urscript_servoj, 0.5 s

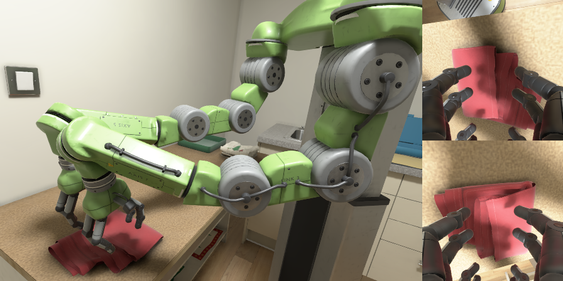R joints -20 33 39 26 122 138 -78, 584 -37 87, -14 -14 -98, -71 -68 19, 60, tips 18 -38 147, 18 38 147, -18 38 147, -18 -38 147. L joints -13 3 57 48 126 157 -6, 498 49 86, -19 -18 -96, 69 67 -27, 60, tips 19 38 147, 18 -38 147, -18 -38 147, -18 38 147. Torso joints 703. Base. Camera 417 529 466, -23 -93 -28, -97 21 10
servoj([-0.3497, 0.5718, 0.6788, 0.4609, 2.1356, 2.4118, -1.3555]) # right
rq_move(134) # right
set_thumb([0.018, -0.038, 0.147]) # right
set_index([0.018, 0.038, 0.147]) # right
set_middle([-0.018, 0.038, 0.147]) # right
set_ring([-0.018, -0.038, 0.147]) # right
servoj([-0.2190, 0.0595, 0.9923, 0.8359, 2.2013, 2.7417, -0.1067]) # left
rq_move(134) # left
set_thumb([0.019, 0.038, 0.147]) # left
set_index([0.018, -0.038, 0.147]) # left
set_middle([-0.018, -0.038, 0.147]) # left
set_ring([-0.018, 0.038, 0.147]) # left
set_torso([0.703])
set_base([0.000, 0.000, 0.0000])

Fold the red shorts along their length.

servoj([-0.3113, 0.3303, 0.9555, 0.5255, 2.0691, 2.5258, -1.4828]) # right
set_index([0.018, 0.039, 0.147]) # right
set_middle([-0.018, 0.039, 0.147]) # right
servoj([-0.3020, -0.0515, 1.1164, 0.8828, 2.1174, 2.7989, -0.0798]) # left
rq_move(135) # left
set_base([0.000, 0.000, 0.0004])
